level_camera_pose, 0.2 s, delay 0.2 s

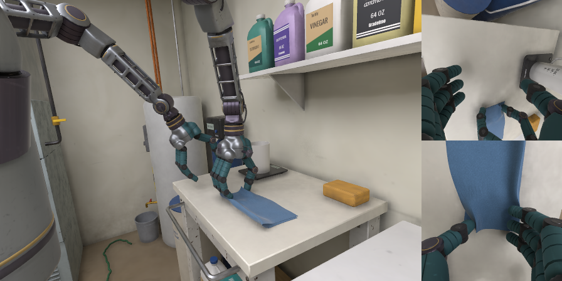R 73 390 922, -4 100 -2, -91 -5 -41, 77, tips 0 -56 233, 37 50 235, 0 49 235, -37 49 235. L -61 314 1073, 42 88 19, 80 -47 38, 139, tips 0 86 232, 37 -82 235, 0 -82 235, -37 -82 235. Camera 424, -2 18 98, 100 9 0
R518598480496600498409495459077t500500500i500500500m500500500r500500500 L485579518542588519580453538139t500500500i500500500m500500500r500500500

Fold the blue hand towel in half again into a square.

R517596480510599503409510459075t500503499i500500499m500500499r500500499 L485579518542588519580453538140t500499500
